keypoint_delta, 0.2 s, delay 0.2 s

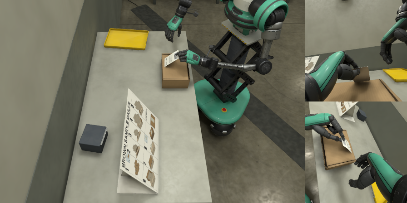R 143 1038 1385, 6 100 6, -71 9 -70, 52, tips 15 13 125, 21 80 125, 4 80 125, -12 81 121, -27 83 109. L 151 1057 1235, -80 41 43, 55 80 26, 0, tips 16 -43 124, 17 -52 125, 6 -46 62, -10 -44 55, -23 -43 50. Base. Camera 1208, 0 77 63, 100 0 0

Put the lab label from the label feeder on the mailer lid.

R500500500497500497503500503t500500500i500500500m500500500r500500500l500499500 L522532500t503486495i503522489m500500500r500500500l500500500 B500500500
